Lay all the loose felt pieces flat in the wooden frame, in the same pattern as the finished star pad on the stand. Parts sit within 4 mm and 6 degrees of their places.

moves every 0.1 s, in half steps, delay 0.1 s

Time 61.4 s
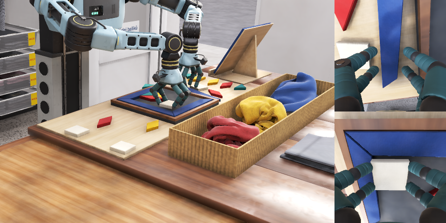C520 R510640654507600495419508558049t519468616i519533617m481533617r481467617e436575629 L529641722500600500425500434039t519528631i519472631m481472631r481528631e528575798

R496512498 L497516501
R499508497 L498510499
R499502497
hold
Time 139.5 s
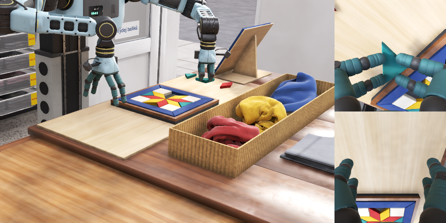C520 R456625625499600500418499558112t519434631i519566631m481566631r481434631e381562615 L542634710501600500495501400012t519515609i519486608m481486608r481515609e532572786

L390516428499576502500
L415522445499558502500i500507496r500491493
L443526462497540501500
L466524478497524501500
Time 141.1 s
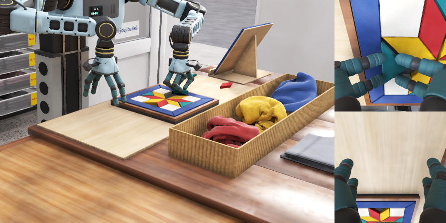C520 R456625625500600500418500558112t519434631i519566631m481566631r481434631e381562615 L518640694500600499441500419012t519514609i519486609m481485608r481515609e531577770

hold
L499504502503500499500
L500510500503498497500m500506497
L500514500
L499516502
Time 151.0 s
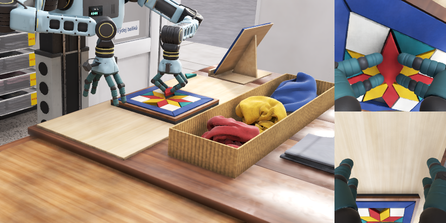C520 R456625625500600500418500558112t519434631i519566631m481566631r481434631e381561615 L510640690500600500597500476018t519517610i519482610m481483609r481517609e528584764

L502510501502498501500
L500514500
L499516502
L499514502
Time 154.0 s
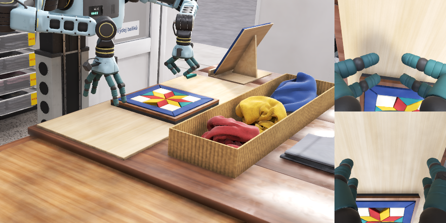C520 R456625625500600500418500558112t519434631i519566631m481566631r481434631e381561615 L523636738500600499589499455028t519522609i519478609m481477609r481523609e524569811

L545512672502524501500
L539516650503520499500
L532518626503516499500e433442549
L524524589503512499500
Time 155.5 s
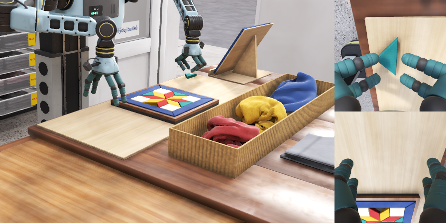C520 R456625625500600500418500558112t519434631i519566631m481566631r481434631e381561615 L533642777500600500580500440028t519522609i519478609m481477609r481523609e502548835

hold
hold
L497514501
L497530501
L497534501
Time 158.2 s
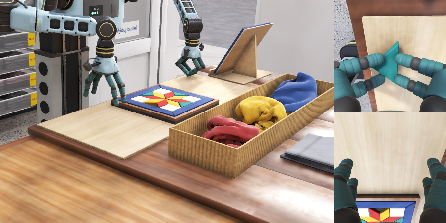C520 R456625625500600500418500558112t519434631i519566631m481566631r481434631e381561615 L533644776500600500580500439013t519514609i519484609m481485609r481514609e504549834

L476452430500526500500
L465458401502538501500i500507495m500507495r500495497
L454468375500548500500t500496498i500508495m500508495r500494497
L449480358500556500500t500496497i500509494m500508494r500493496
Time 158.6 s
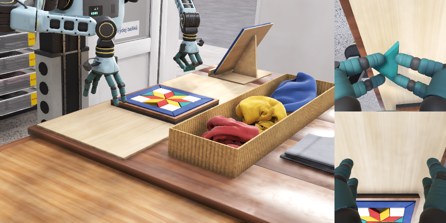C520 R456625625500600500418500558112t519434631i519566631m481566631r481434631e381561615 L529637764500600500568500427013t519514609i519485609m481485609r481514609e507551832

L447486348499560502500
L447490346499560502500t500495497i500508494e587586372
L446492345500560500500
L446494345498560499500
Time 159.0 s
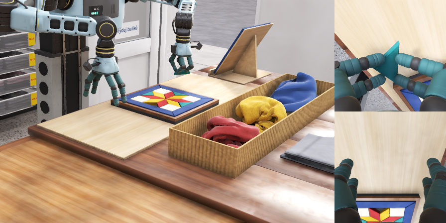C520 R456625625499600500418500558112t519434631i519566631m481566631r481434631e381561615 L520634737499600501539501408013t519514609i519485609m481485609r481514609e522566816

L444496344498560499500
L443498346498560499500
L443500346498560499500
L445502347497560501500
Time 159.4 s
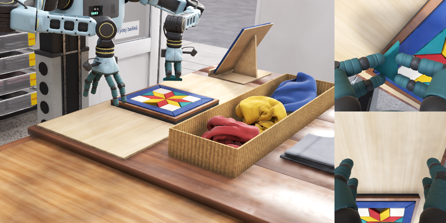C520 R456625625499600500418500558112t519434631i519566631m481566631r481434631e381561615 L511634710500600501504501400013t519514609i519485608m481485609r481514609e531577787

L446506345497560501500
L447508348496558500500
L448510350496558500500
L451514363496554500500
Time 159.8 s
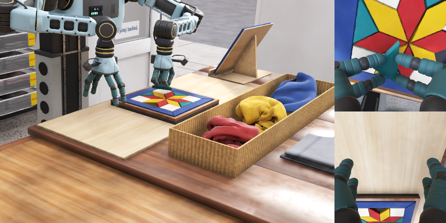C520 R456625625500600500418500558112t519434631i519566631m481566631r481434631e381561615 L502635684500600502469502405013t519514609i519485608m481485609r481515609e528580758

L457516383496546498500
L467518411496536498500
L479522438496524500500
L489520465496514500500
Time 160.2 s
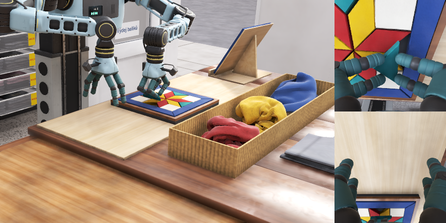C520 R456625624500600500418500558112t519434631i519566631m481566631r481434631e381561615 L495638664500600502445502417013t519514609i519485608m481485609r481515609e518579738

hold
hold
hold
hold
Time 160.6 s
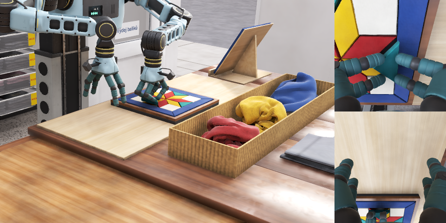C520 R456625625500600500418500558112t519434631i519566631m481566631r481434631e381561615 L494640661500600501441501419013t519514609i519485608m481485609r481515609e515579734

L501500503
hold
hold
L501500503
L502500505
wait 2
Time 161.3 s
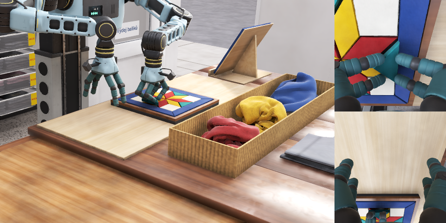C520 R456625625500600500418500558112t519434631i519566631m481566631r481434631e381561615 L494640661500600500441500419013t519514609i519485608m481485609r481515609e515579734

hold
hold
L499502502494502504500
L502506501490502507500
L502512501490502507500
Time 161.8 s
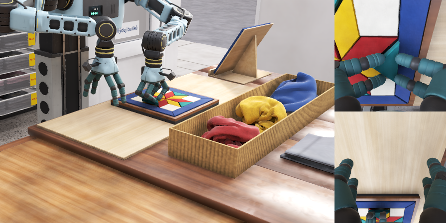C520 R456625625500600500418500558112t519434631i519566631m481566631r481434631e381561615 L494641661499600499441499419013t519514609i519485608m481485609r481515609e515579735

L501514503
L499512502
L500508504t500495496i500506497m500506496r500494497
Lt500496497i500505498m500505497r500496498
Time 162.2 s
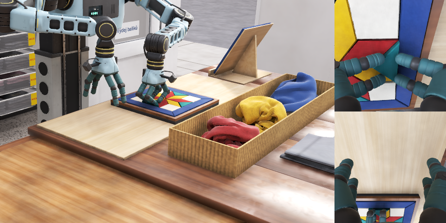C520 R456625625500600500418500558112t519434631i519566631m481566631r481434631e381561615 L495643661497600496441495420013t519514609i519485608m481485609r481515609e516581737

hold
Li500505497
L499500502
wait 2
Lt500498499i500503499m500503498r500498499
Lt500500501i500500501m500500501r500499500
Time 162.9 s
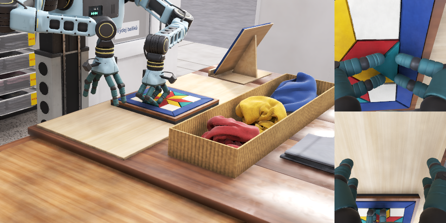C520 R456625625500600500418500558112t519434631i519566631m481566631r481434631e381561615 L495644661497600496441495420013t519514609i519485609m481485609r481515609e516581737

Lt500502500i500498500m500498500r500502500
Lt500505500i500495500m500495500r500505500
Lt500508500i500493500m500492500r500508500
Lt500507500i500494500r500507500
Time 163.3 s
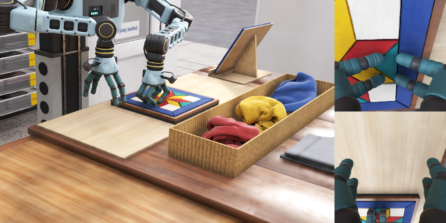C520 R456625625500600500418500558112t519434631i519566631m481566631r481434631e381561615 L495644661497600496441495420017t519516609i519483609m481484609r481516609e516581737

hold
hold
L499494502
L499486502
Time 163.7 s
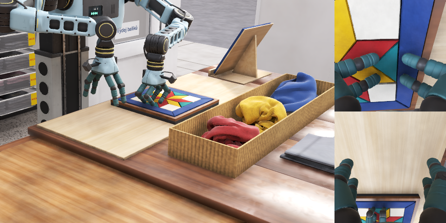C520 R456625625500600500418500558112t519434631i519566631m481566631r481434631e381561615 L495644661497600496441495420029t519523609i519478609m481477609r481523609e516581737

L503476508
L509468519
L522468540
L537470566502500501500
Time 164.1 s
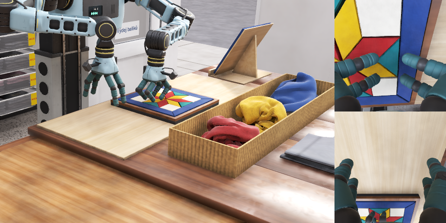C520 R456625625500600500418500558112t519434631i519566631m481566631r481434631e381561615 L495640662497600496441495420029t519523609i519477609m481477609r481523609e518580738

L553474593
L566474618503500499500
L577474634
L582474643505500498500
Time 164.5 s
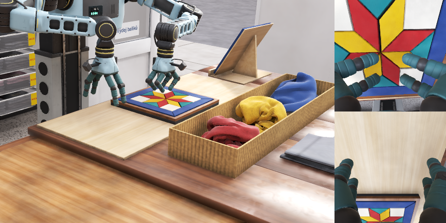C520 R456625625500600500418500558112t519434631i519566631m481566631r481434631e381561615 L505635678497600495440495420029t519523609i519477609m481477609r481523609e526578751

L583476645
L581478645
L581480645505500498500
L580480646
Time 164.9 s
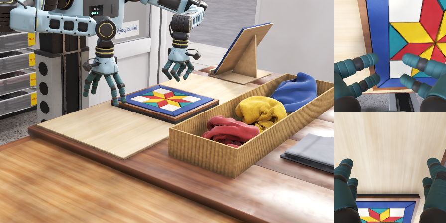C520 R456625625500600500418500558112t519434631i519566631m481566631r481434631e381561615 L519631702498600497440496420029t519523609i519477609m481477609r481523609e533574776

L581482645505500498500
L580484642
L574486631
L562492612504500500500
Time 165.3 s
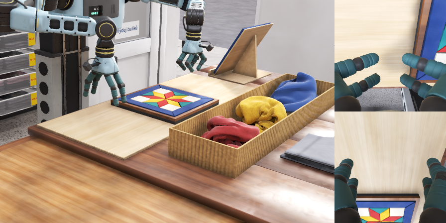C520 R456625625500600500418500558112t519434631i519566631m481566631r481434631e381561615 L533628726499600498440498420029t519523609i519477609m481477609r481523609e530567801

L547496586
L533502560
L519504537503500499500
L509504519
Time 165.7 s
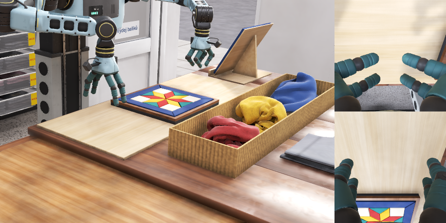C520 R456625625500600500418500558112t519434631i519566631m481566631r481434631e381561615 L541627741499600499440499420029t519523609i519477609m481477609r481523609e523562814

hold
hold
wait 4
L496498498
hold
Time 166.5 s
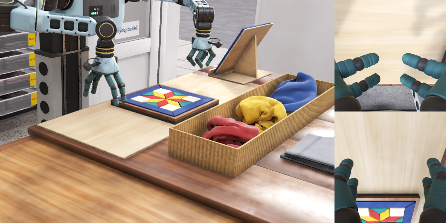C520 R456625625500600500418500558112t519434631i519566631m481566631r481434631e381561615 L541628742500600500440500420029t519523609i519477609m481477609r481523609e523562816

hold
hold
L497484501t500504502i500496502m500496502r500504502
L497468501t500515513i500483515m500483515r500517515
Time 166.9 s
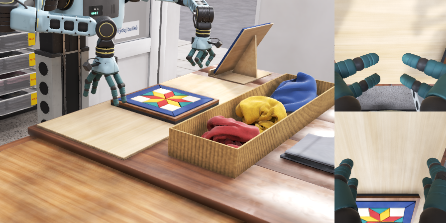C520 R456625625500600500418500558112t519434631i519566631m481566631r481434631e381561615 L541628742500600500440500420030t519523609i519477609m481477609r481523609e523562815

L497450501t500524520i500475521m500475521r500525521
L499440502t500536518i500463518m500463518r500537518
L499444502t500526510i500474510m500474510r500526510
L499458502t500514503i500482503m500481502r500518503
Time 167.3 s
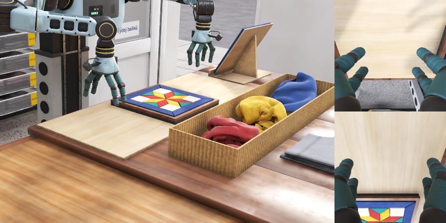C520 R456625625500600500418500558112t519434631i519566631m481566631r481434631e381561615 L541619742500600500440500420092t519555631i519447630m481447631r481553630e522560816

L497476501t500506500i500491500r500509500
hold
hold
hold
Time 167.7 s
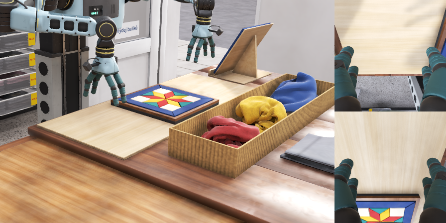C520 R456625625500600500418500558112t519434631i519566631m481566631r481434631e381561615 L541615742500600500440500420112t519565631i519434631m481434631r481566631e522559816

hold
hold
hold
hold
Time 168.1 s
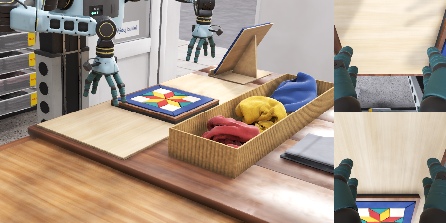C520 R456625625500600500418500558112t519434631i519566631m481566631r481434631e381561615 L541615742500600500440500420112t519566631i519434631m481434631r481567631e522559816

hold
hold
hold
hold
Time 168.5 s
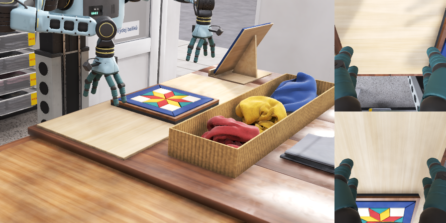C520 R456625625500600500418500558112t519434631i519566631m481566631r481434631e381561615 L541615742500600500440500420112t519566631i519434631m481434631r481567631e522559816

done
